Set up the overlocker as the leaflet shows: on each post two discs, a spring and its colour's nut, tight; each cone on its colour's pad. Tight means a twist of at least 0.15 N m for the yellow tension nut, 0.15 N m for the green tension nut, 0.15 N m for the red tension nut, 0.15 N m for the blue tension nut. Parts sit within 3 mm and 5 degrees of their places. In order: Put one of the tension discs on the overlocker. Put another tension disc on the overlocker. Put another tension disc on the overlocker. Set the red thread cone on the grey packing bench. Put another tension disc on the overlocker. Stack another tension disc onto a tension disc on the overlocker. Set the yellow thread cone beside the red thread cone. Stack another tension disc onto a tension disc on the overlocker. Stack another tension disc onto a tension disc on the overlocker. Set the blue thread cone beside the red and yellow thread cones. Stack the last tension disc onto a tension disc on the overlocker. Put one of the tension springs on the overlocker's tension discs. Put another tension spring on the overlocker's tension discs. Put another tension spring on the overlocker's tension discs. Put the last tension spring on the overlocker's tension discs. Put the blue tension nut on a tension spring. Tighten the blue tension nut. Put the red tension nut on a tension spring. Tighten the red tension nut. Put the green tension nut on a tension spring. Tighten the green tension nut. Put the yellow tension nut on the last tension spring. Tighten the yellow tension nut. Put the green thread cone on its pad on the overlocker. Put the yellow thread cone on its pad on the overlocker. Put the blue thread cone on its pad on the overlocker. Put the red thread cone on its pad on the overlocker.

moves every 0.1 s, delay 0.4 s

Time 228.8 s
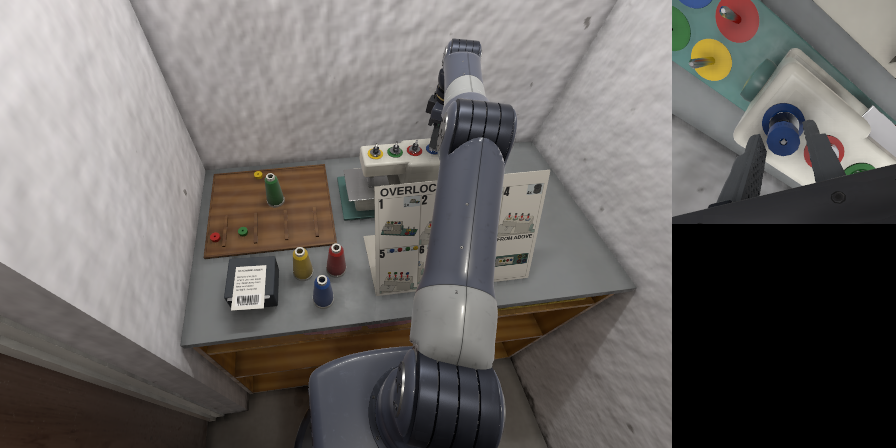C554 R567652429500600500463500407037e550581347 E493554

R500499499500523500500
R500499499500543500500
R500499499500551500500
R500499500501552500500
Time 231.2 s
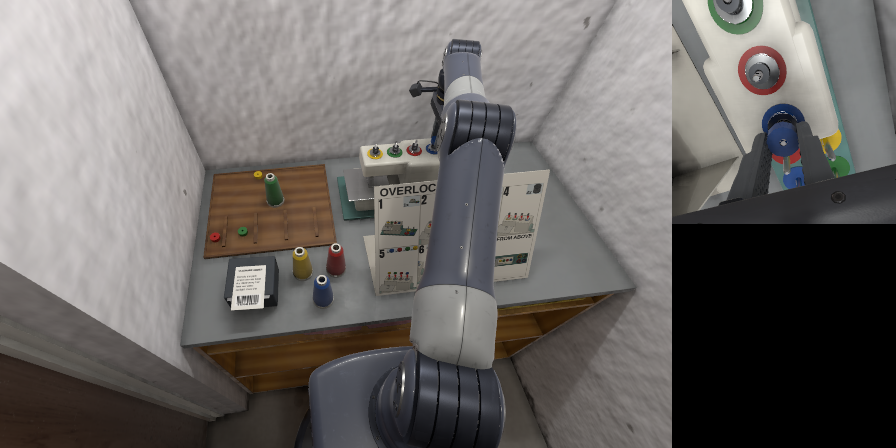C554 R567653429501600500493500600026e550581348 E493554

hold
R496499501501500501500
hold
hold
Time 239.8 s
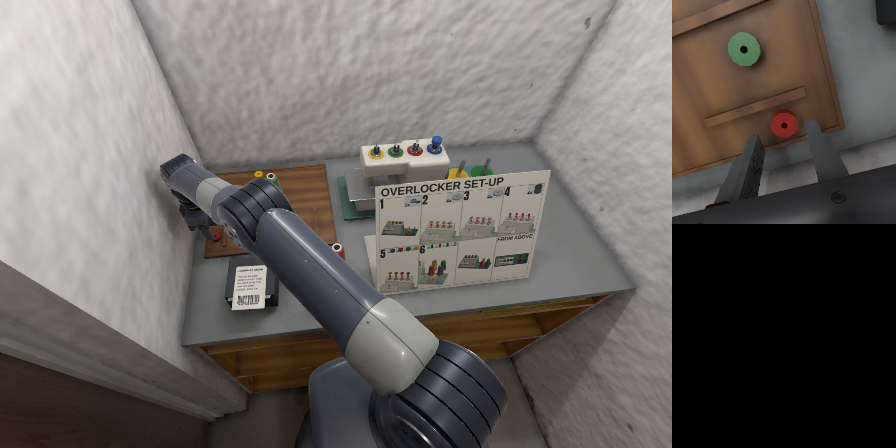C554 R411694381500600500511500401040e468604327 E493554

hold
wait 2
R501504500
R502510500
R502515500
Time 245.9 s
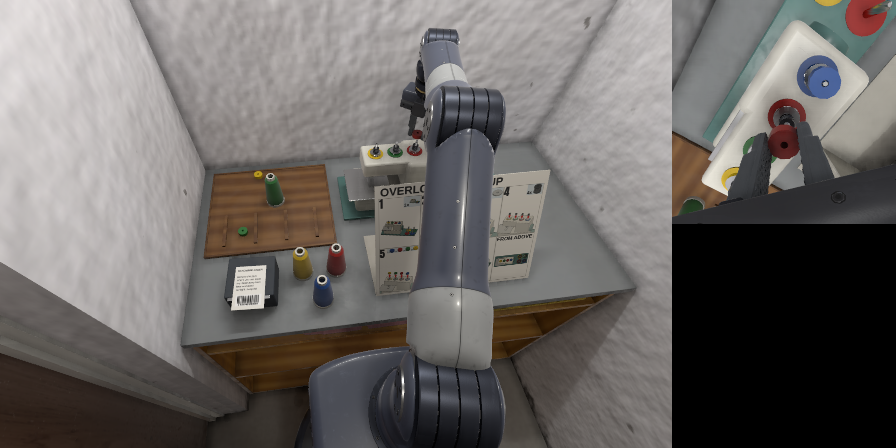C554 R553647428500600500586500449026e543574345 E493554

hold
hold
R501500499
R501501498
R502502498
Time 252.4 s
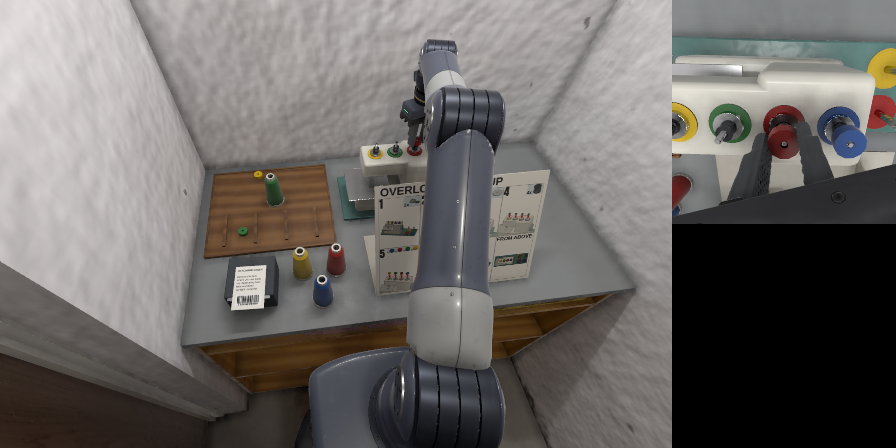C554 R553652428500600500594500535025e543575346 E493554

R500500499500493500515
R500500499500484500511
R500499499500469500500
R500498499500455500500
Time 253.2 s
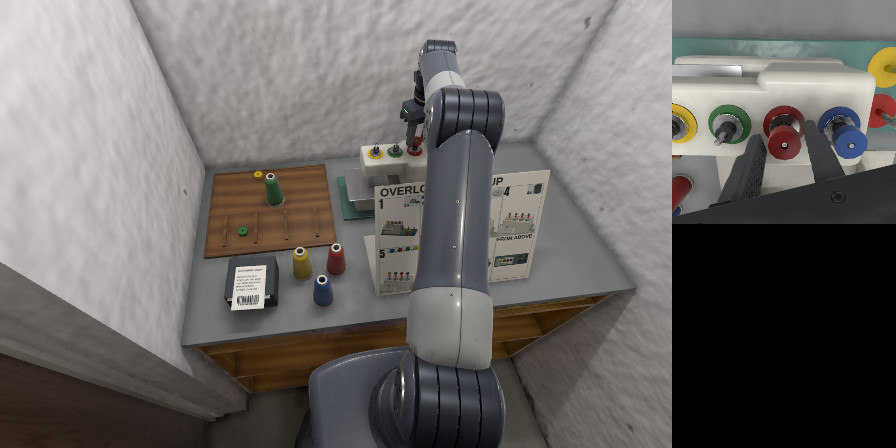C554 R553652428500600500586500550036e543575346 E493554

R500500499500449500500
R501499498500449500500
R500499498500449500500
R500499499500449500500
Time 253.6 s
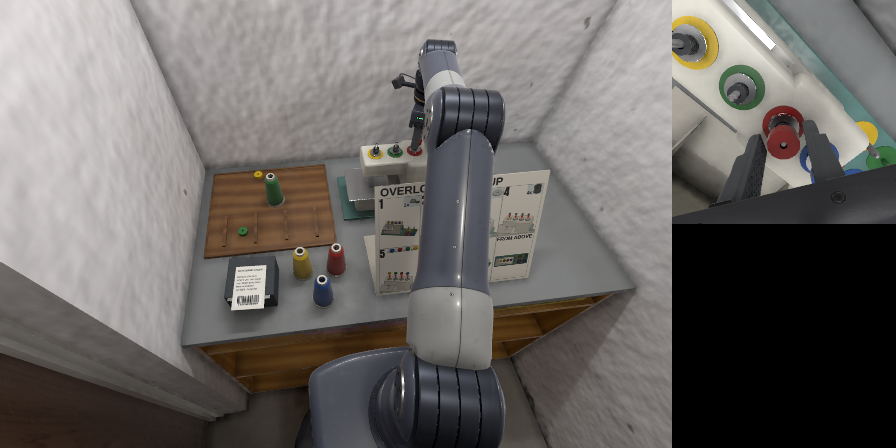C554 R553652428500600500527500596036e543575345 E493554

R500499499500449500500
R500499499500449500500
R500499499500449500500
R500499498500449500500
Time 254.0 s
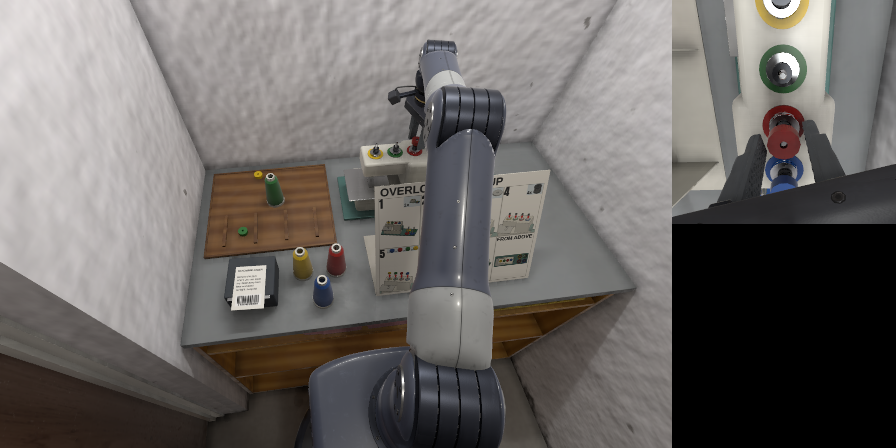C554 R553652427500600500451500587036e543574345 E493554

R500499498500449500500
R500499499500449500500
R500499499500450500500
R500499499500449500500
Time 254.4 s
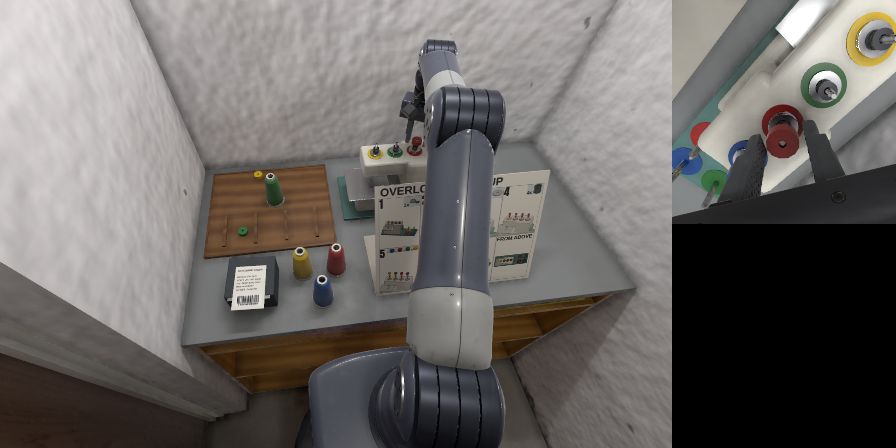C554 R553652427500600500404500528036e543575345 E493554

R500499499500449500500
R500500499500449500500
R500500499500450500500
R500499499500449500500
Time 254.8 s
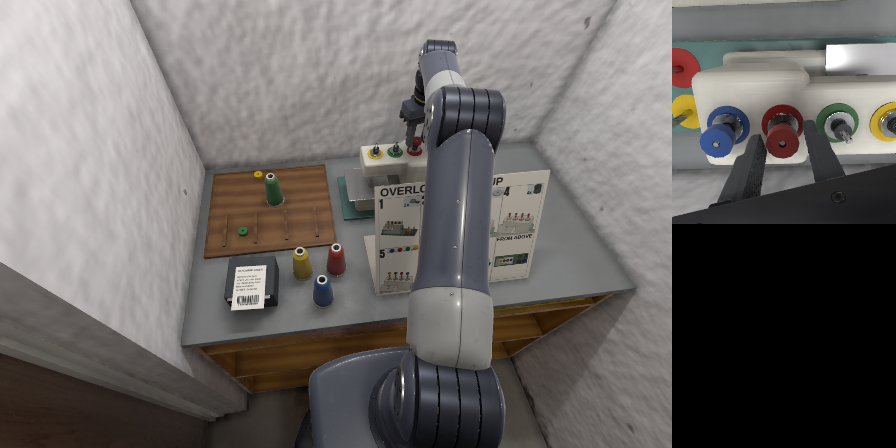C554 R553652427500600500412500453036e543574345 E493554

R500499499501449500500
R500499499501449500500
R500499499500449500500
R500499499500449500500
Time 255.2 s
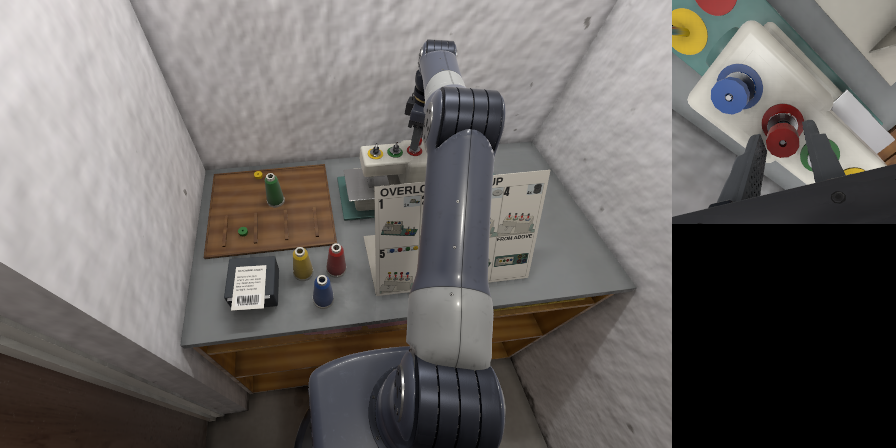C554 R553652427500600499479499402036e543575346 E493554

R500500498500450500500
R500499498500453500477
R500499499500472500500
R500499500501497500500
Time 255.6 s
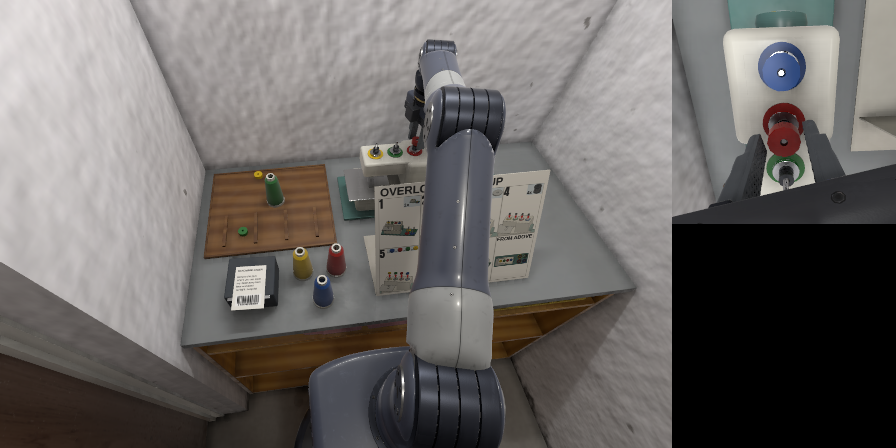C554 R553652427500600500546500411036e543574345 E493554

R499500500501523500500
R499500500500543500500
R499500500500551500500
R499500500500552500500
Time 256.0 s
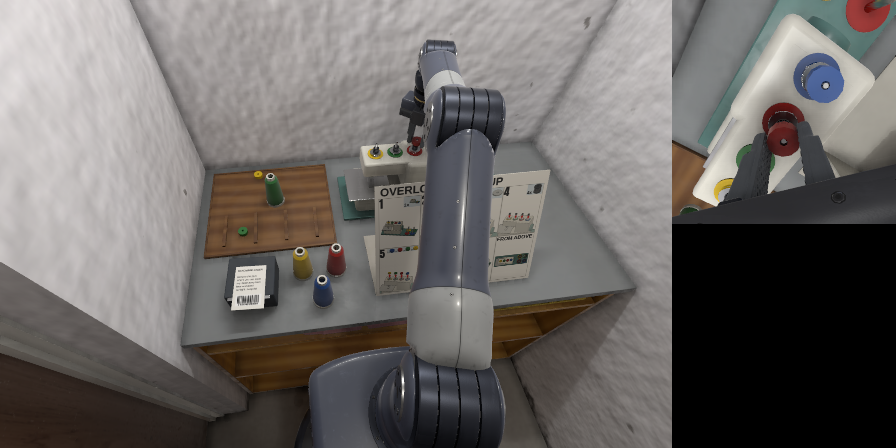C554 R553652427500600500585500447026e543574345 E493554

R500500499500552500500
R500500499501553500500
R500500499500552500500
R500500499500552500500
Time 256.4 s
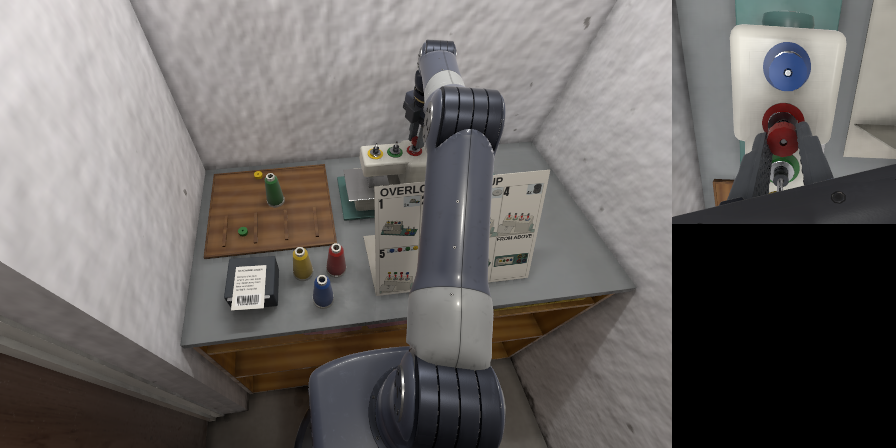C554 R553652427500600500537500407025e543574345 E493554

R500500498500552500500
R499500498500552500500
R499500498500552500500
R499500497500552500500
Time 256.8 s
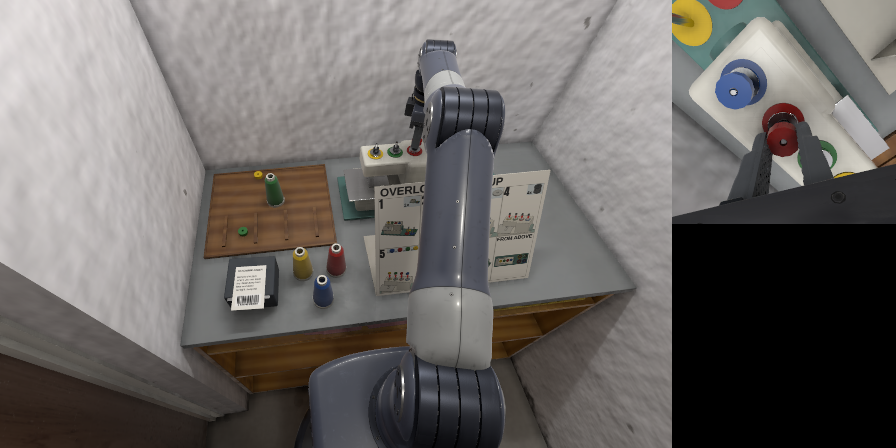C554 R553652428500600500460500408025e543575345 E493554

R499500497500551500500
R498500497500552500500
R498500497499552500500
R498500497499552501500
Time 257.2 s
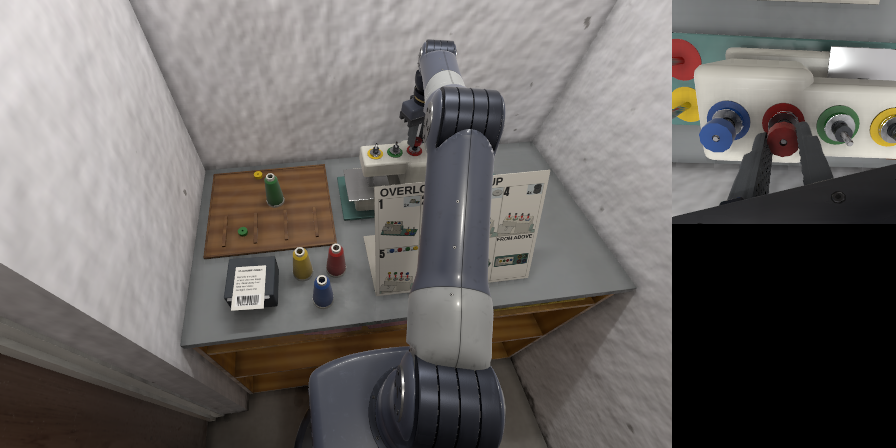C554 R553652428500600500407500464025e543575345 E493554

R498500497500551501500
R498500497500552500500
R497500497500552501500
R497500498500552501500
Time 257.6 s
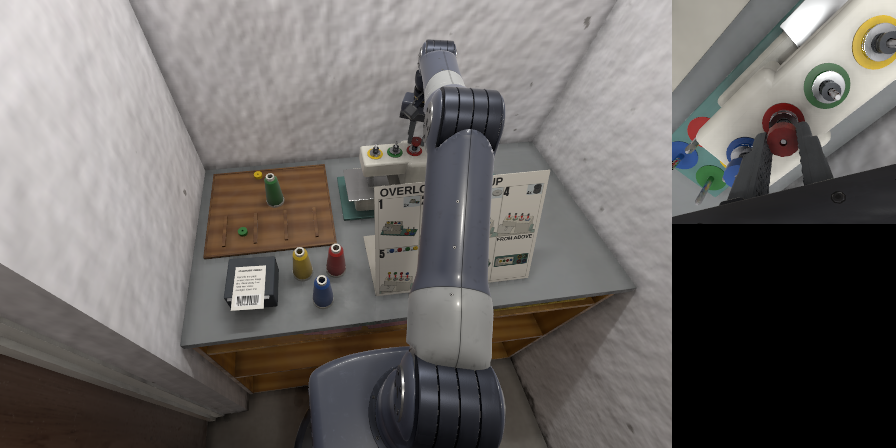C554 R553652428500600500409500541025e543575345 E493554

R497500498500552501500
R497500498500552501500
R496500498500551501500
R496501499500551501500
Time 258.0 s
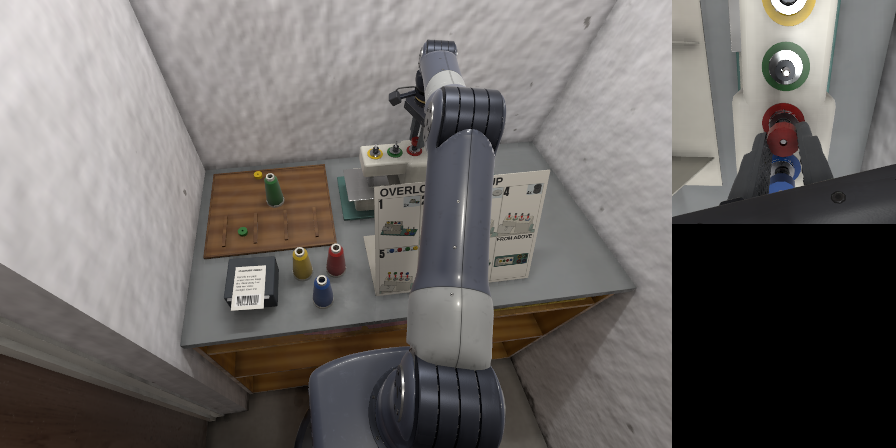C554 R553652427500600500465500594025e543574345 E493554

R496501499500552501500
R497500500500552500500
R497500500500551500500
R497500500501548500500
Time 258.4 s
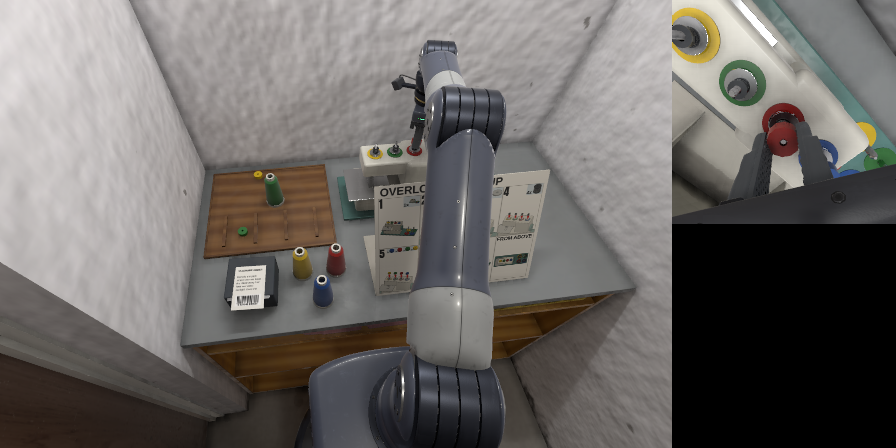C554 R553652427500600500542500591025e543574345 E493554

R497500500501530500500
hold
hold
hold
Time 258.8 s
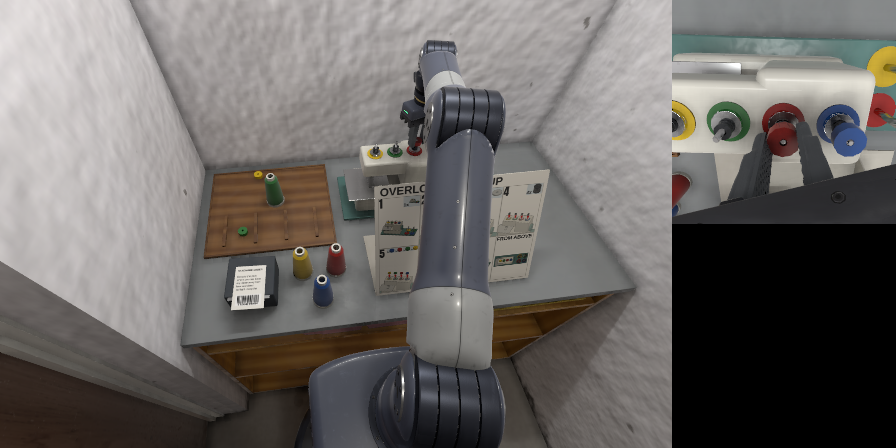C554 R553652427500600500594500535025e543575346 E493554

R500499499500500500500
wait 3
R500499499500500500500
hold
hold
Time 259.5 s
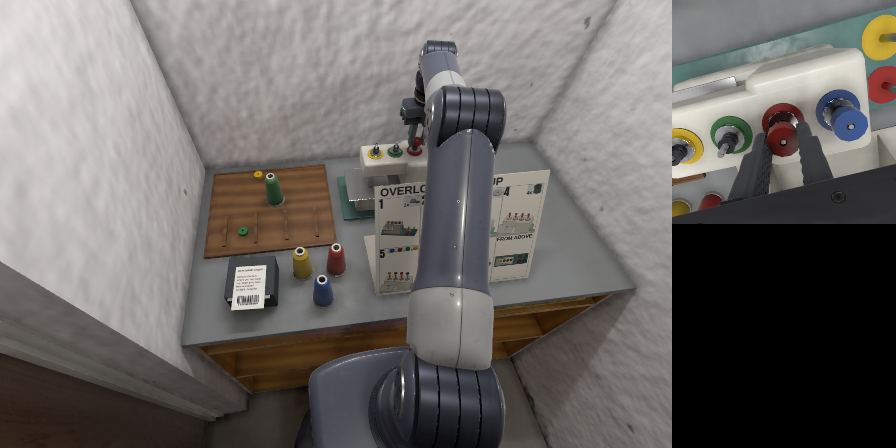C554 R553652427500600500599500517025e543574345 E493554

hold
R499499500501493500514
R498500500501483500512
R498500500500469500500
R500499500500456500500
R501499499500450500500
R500499498500449500500
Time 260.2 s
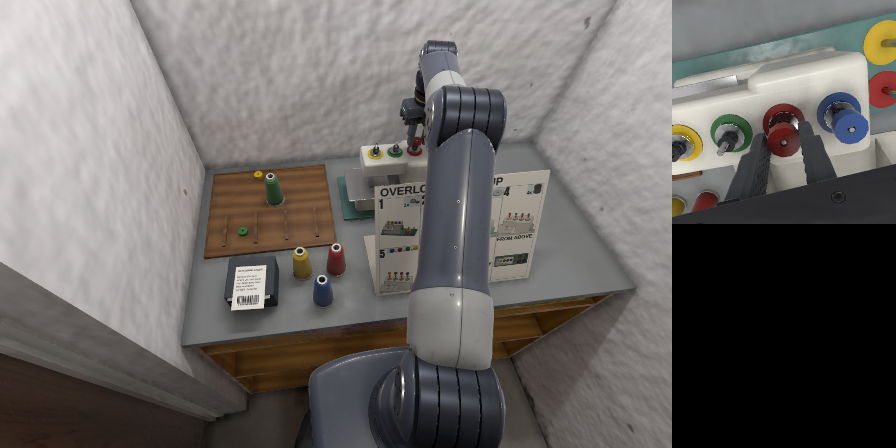C554 R553652427500600500597500525033e543574345 E493554

R500499499500450500500
R500499499500450500500
R500500499500449500500
R500499499500449500500
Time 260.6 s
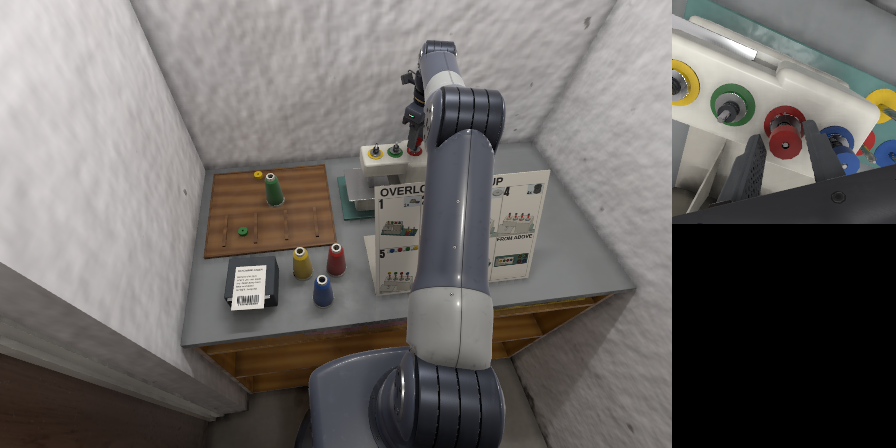C554 R553652427500600500561500580037e543574345 E493554

R500499499500449500500
R500499498500450500500
R500499498500449500500
R500499499500449500500
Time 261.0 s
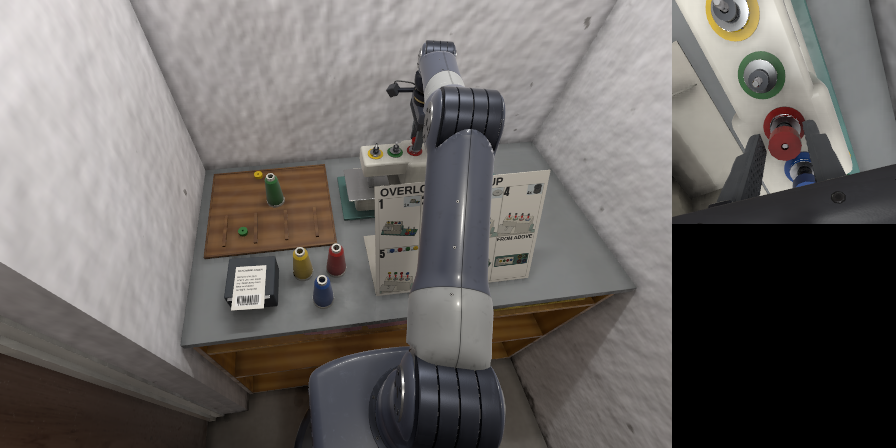C554 R553652427500600500488500599037e543574345 E493554

R500500499500449500500
R500500499500449500500
R501499499500449500500
R501499499500449500500
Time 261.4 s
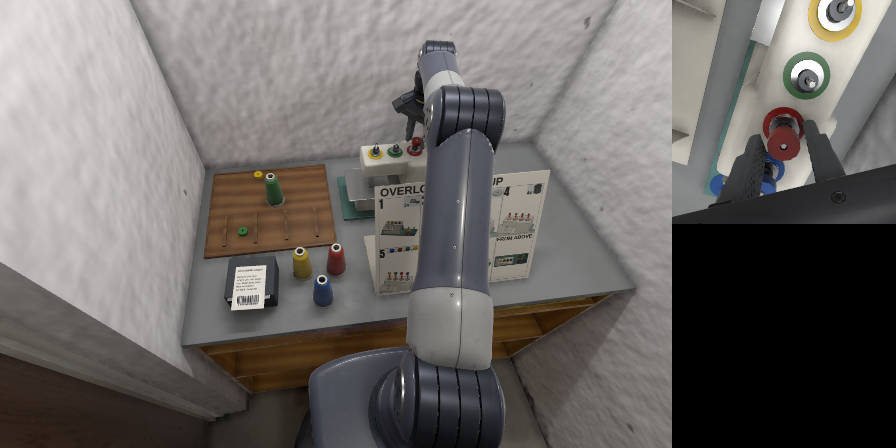C554 R552652427500600500422500562037e543574345 E493554

R500500499500449500500
R500499499500449500500
R500499499500449500500
R500499499500449500500
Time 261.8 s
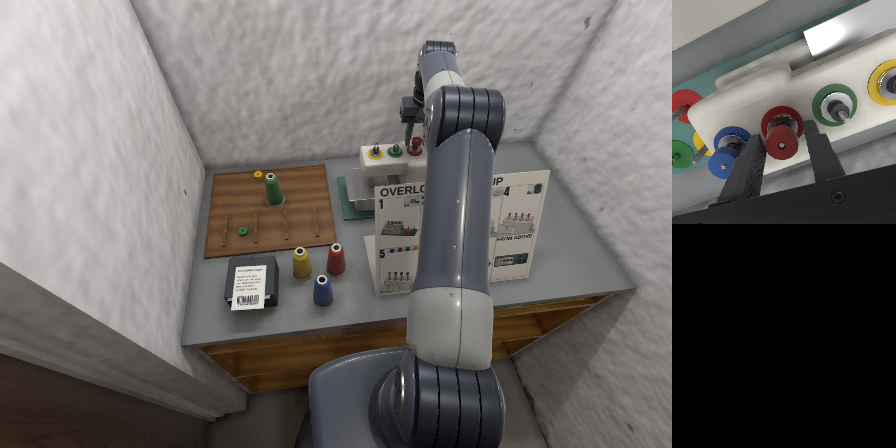C554 R553652427500600500401500489037e543574345 E493554

R500499499500449500500
R500499499500450500500
R500499499500449500500
R500499500500449500500
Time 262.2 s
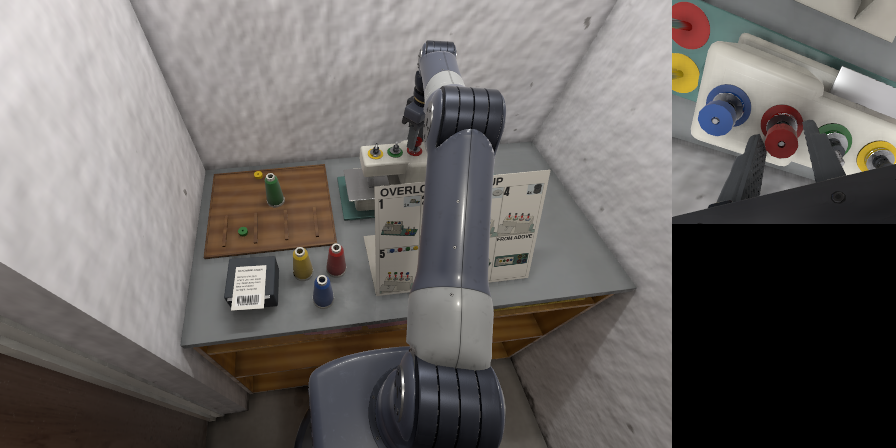C554 R553652427500600500437500422037e543574345 E493554

R500499500500450500500
R500500499500449500500
R500499498501449500500
R500499498501453500477
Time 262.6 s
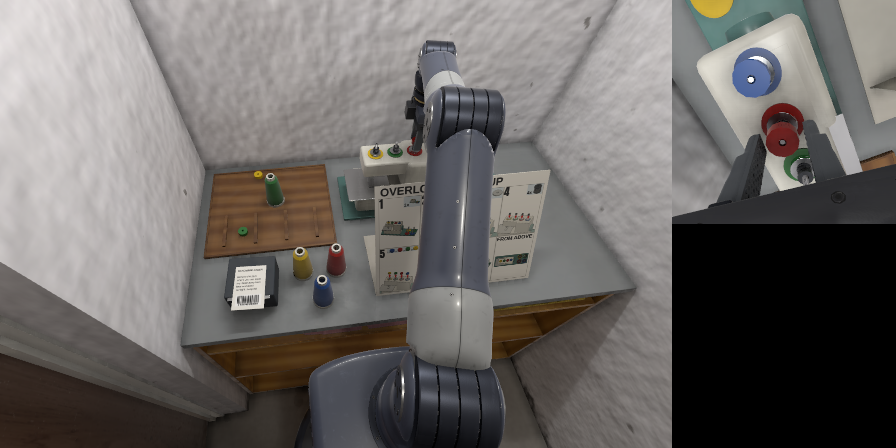C554 R553652427500600500509500400037e543574345 E493554

R501499499500473500500
R501500500500497500500
R500500501500523500500
R500500501500543500500
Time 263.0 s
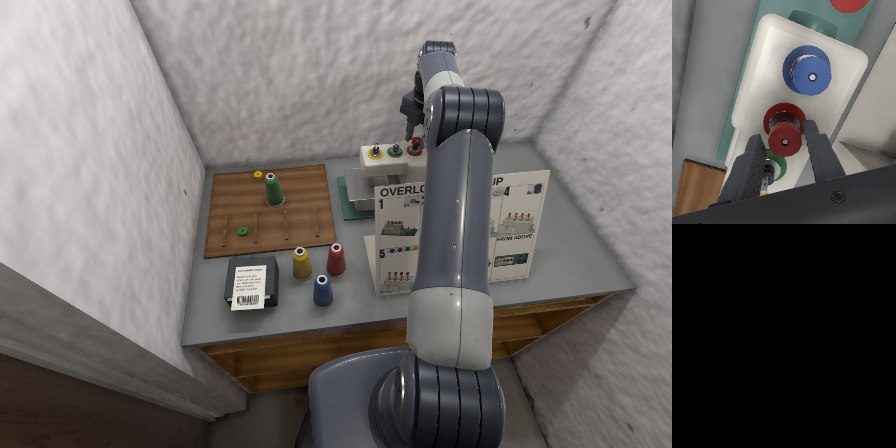C554 R552652427500600500576500435036e543574345 E493554

R500500501501551500500
R500500500501553500500
R500500500500553500500
R500500500500552500500
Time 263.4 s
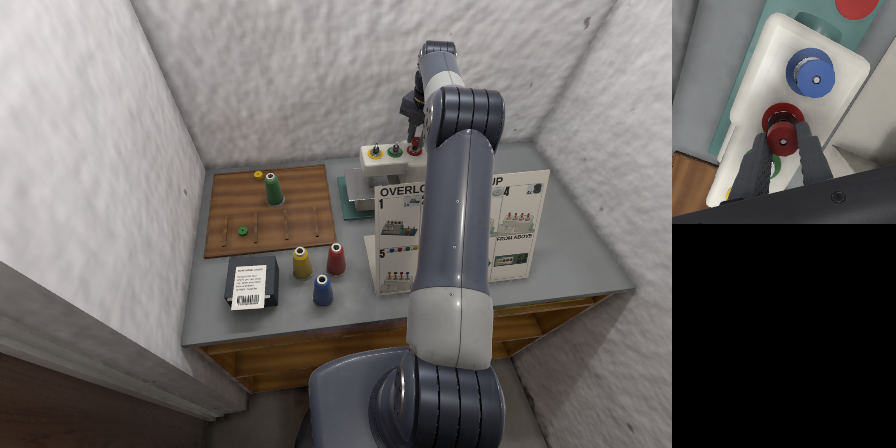C554 R553652427500600500571500429025e543575346 E493554

R501500499500553500500
R501500499500552499500
R501500498500551499500
R501499497500552500500
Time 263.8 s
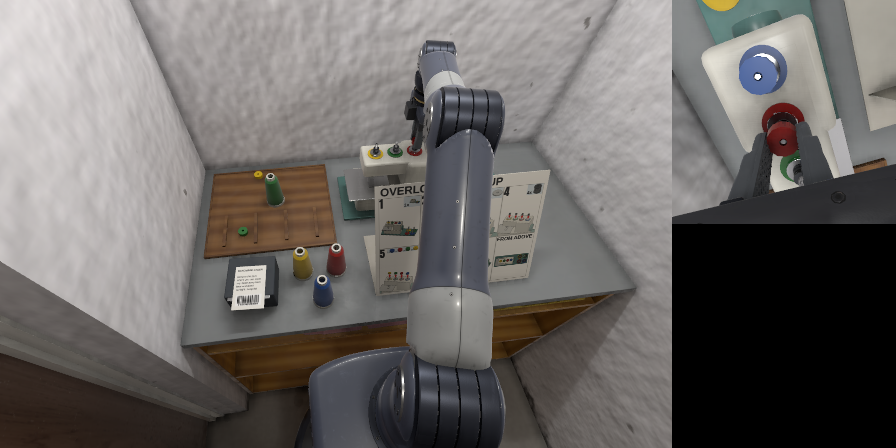C554 R553652428500600500499500400025e543575346 E493554

R500499497500552500500
R500499497500552500500
R500499497500552500500
R499499496500552500500
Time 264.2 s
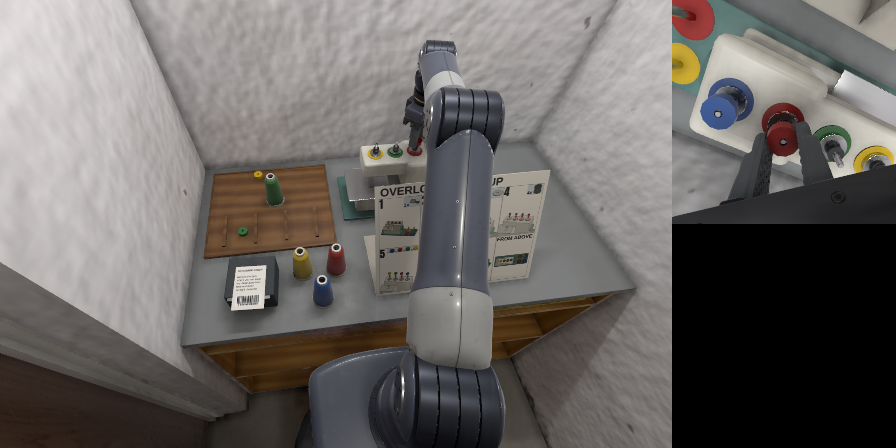C554 R553652428500600500428500431025e543575345 E493554

R499499496499552500500
R499499496499552500500
R498499496499551500500
R498499496499551500500
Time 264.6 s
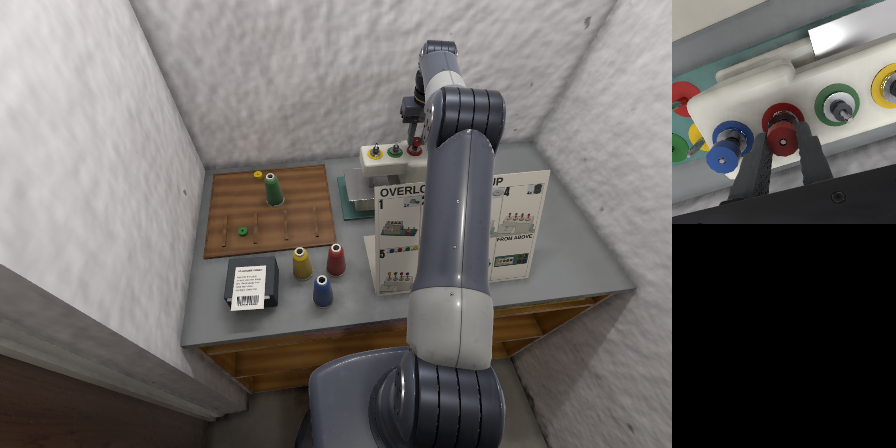C554 R553652428500600500400500503025e543575345 E493554

R498499497499552501500
R497499497500552501500
R497499497500552501500
R497499498500552501500
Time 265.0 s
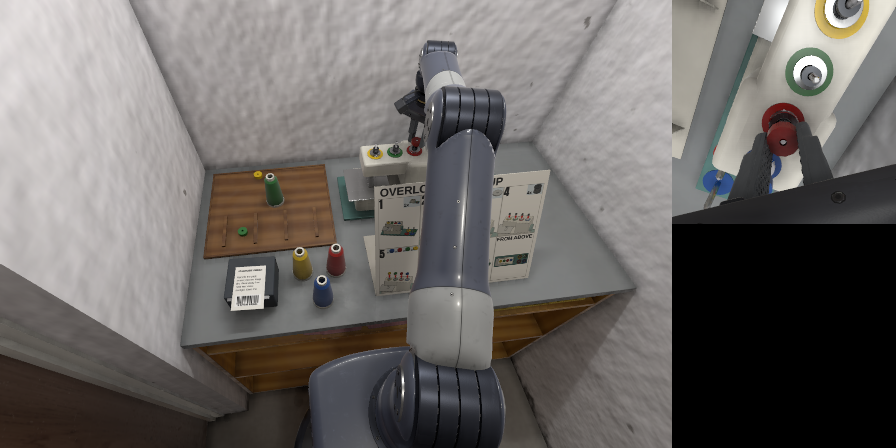C554 R553652427500600500431500573025e543574345 E493554

R497500498500551501500
R497500499500551501500
R497500499500551501500
R497500500500552501500
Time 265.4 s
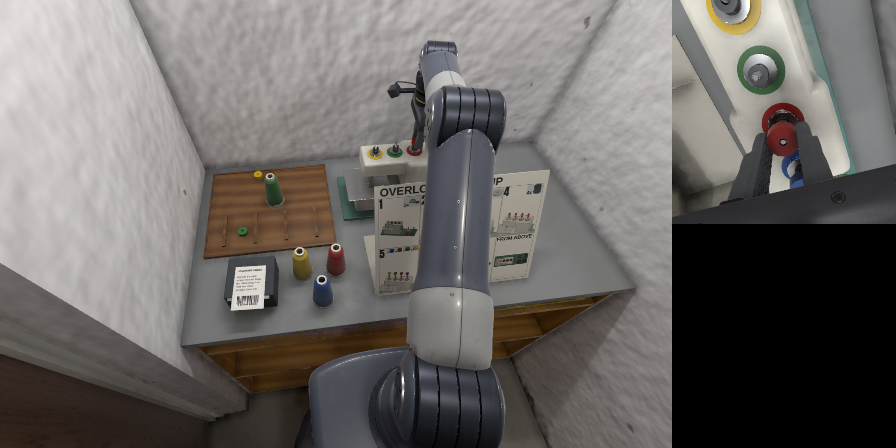C554 R553653427500600500504500600025e543574345 E493554

R497500500500553501500
R497500501500548500500
R497500501500530500500
R498500501501510500500
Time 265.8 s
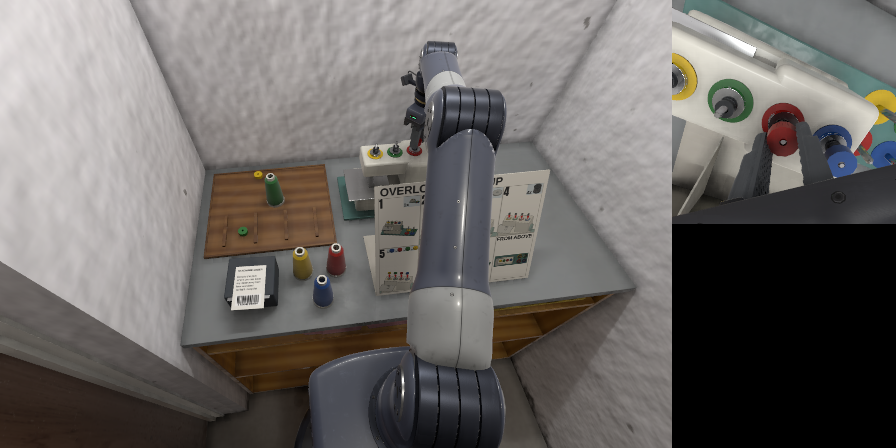C554 R553653427500600500573500568025e543574345 E493554

hold
hold
R500499499500500500500
hold
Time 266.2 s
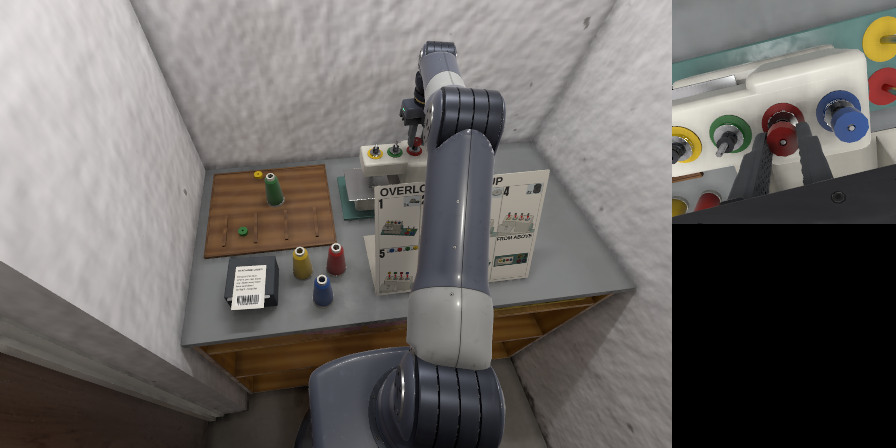C554 R553653427500600500598500518025e543575346 E493554

hold
hold
R500499499500500500500
hold
hold
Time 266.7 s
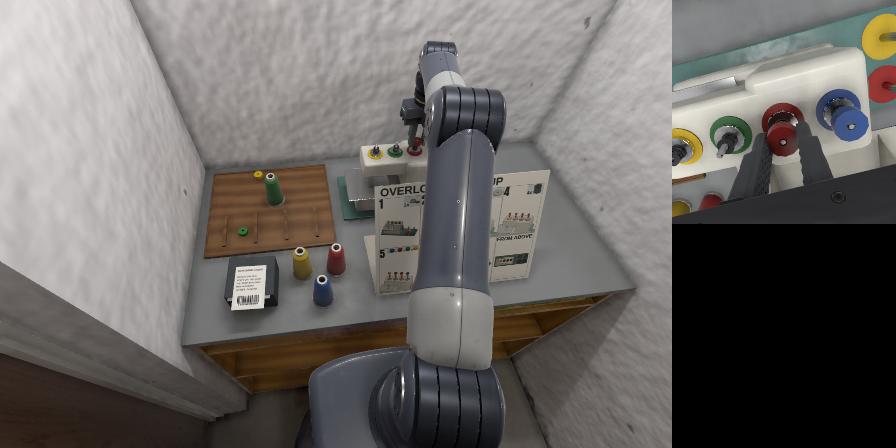C554 R553653427500600500599500517025e543574345 E493554

hold
R500499499500499500515
R499500500501492500512
R498500501501483500500
R498500500500469500500
R499500499500456500500
R500499499500451500500
R501498499500450500500
R501499499500449500500
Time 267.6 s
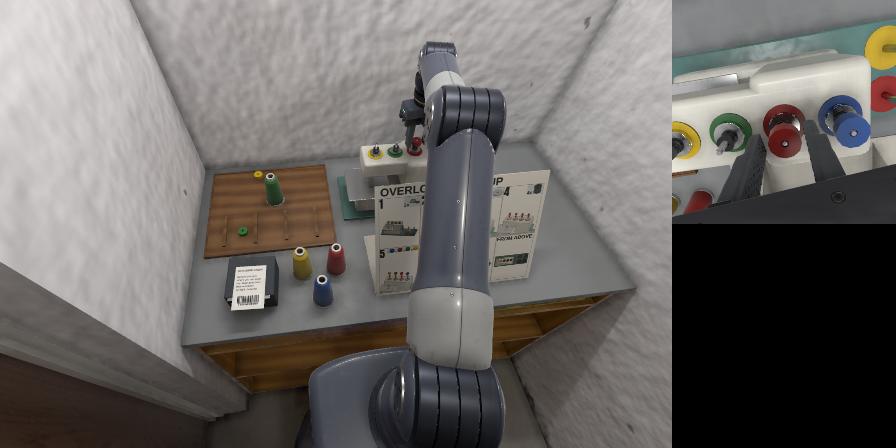C554 R553653427500600501596500529037e543574345 E493554

R500500499500449500500
R500499499500449500500
R500499499500449500500
R500499499500449500500
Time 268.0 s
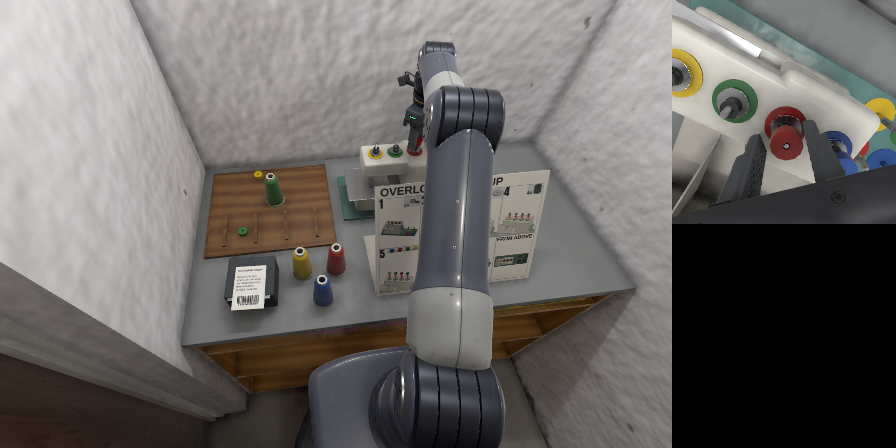C554 R552653427500600500553500585037e543574345 E493554

R500499499500449500500
R500499499500449500500
R501499498500449500500
R501500499500449500500
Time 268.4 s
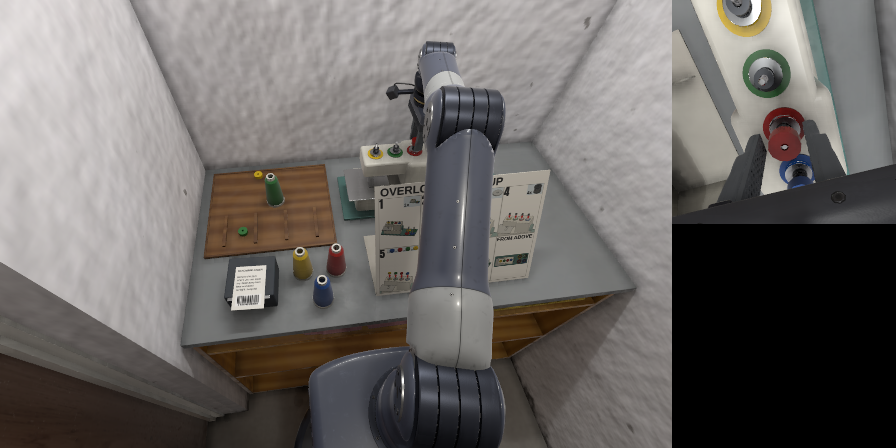C554 R553653427500600500478500598037e543574345 E493554

R501500499500449500500
R500500499500449500500
R500499499500449500500
R500499499500449500500
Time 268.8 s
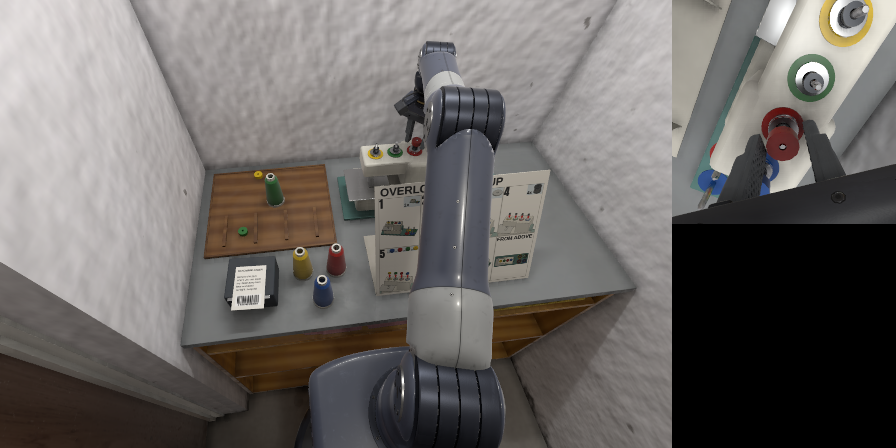C554 R553653427500600500416500554037e543574345 E493554

R500499499500450500500
R500499499500449500500
R500499499500449500500
R500499499500449500500
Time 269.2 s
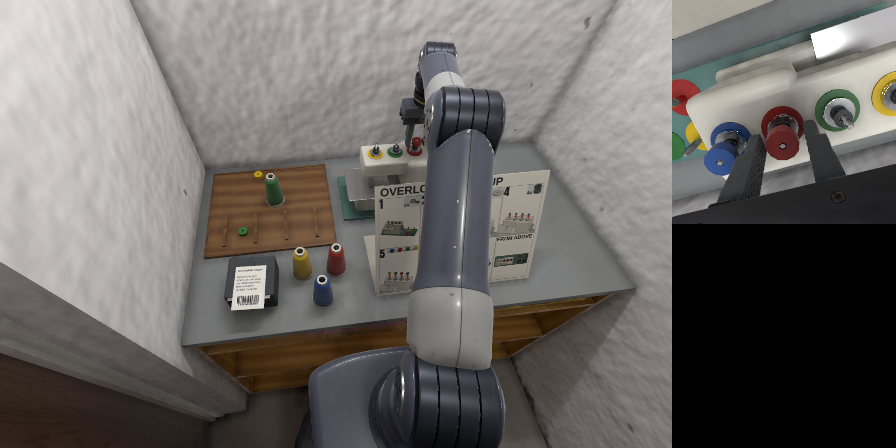C554 R553653427500600500402500479037e543575345 E493554

R500498499501449500500
R500498499501449500500
R501499499500450500500
R500500499500449500500
